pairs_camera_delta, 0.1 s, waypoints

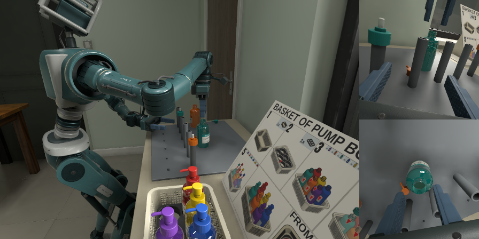R 96 -29 839, 4 94 34, -18 34 -92, 42. L -56 23 966, 91 11 -40, -41 32 -85, 80. Base. Camera 1241, -4 -94 -34

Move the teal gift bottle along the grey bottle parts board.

R: position x=+0 y=+6 z=+1 rotation rx=-0.3 ry=-0.5 rz=+0.0 | L: position x=+0 y=+0 z=+1 rotation rx=-0.1 ry=+0.2 rz=-0.2
